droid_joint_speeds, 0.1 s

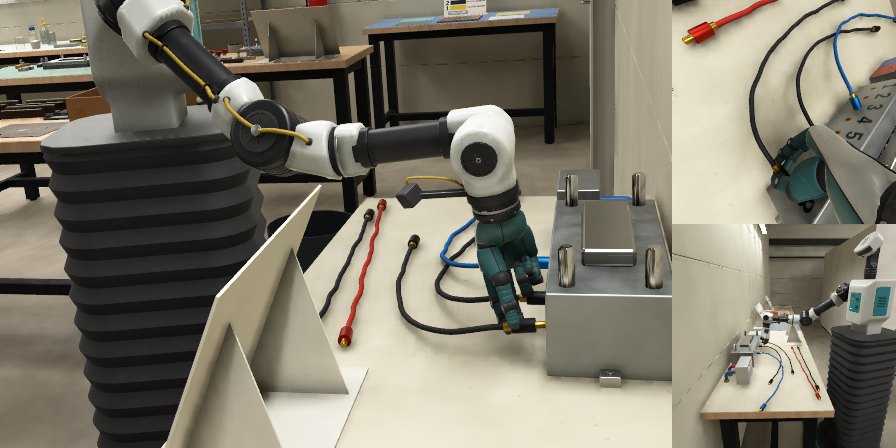R joints 39 32 53 32 -87 -108, 502 -551 57, 15 -55 -82, 11 84 -54, 10, tips 17 34 125, 24 60 126, 6 60 125, -10 43 56, -22 41 51. Torso joints 447. Base. Camera 298 -1586 521, -1 96 -29, 100 -2 -9

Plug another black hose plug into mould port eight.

[-0.31, 0.10, 0.44, 0.17, -0.11, 0.18, 1.00, 0.000, 0.000, 0.000, 0.000, 0.000, 0.000, 0.000, 0.000, 0.000, 0.000, 0.000, 0.000, 0.000, 0.000, 0.000, 0.000, 0.000, 0.000, 0.00]
